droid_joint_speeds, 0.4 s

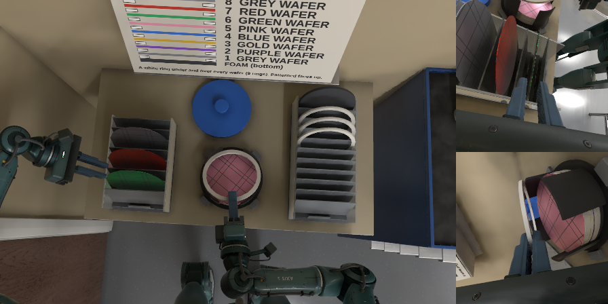R joints 24 14 -82 123 -40 -94 -21, 372 23 954, 92 9 -37, -37 -4 -93, 4. L joints 78 73 -91 81 -45 84 -84, 418 347 990, -16 -71 -69, -98 0 22, 16. Torso joints 447. Base. Camera 309 29 1957, 17 1 -98, 6 -100 0

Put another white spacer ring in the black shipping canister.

[-0.07, 0.08, -0.18, -0.28, -0.40, 0.22, 0.34, 1.00, -0.07, -0.10, -0.03, -0.02, 0.02, -0.02, 0.09, 0.85, 0.001, 0.000, 0.000, 0.000]
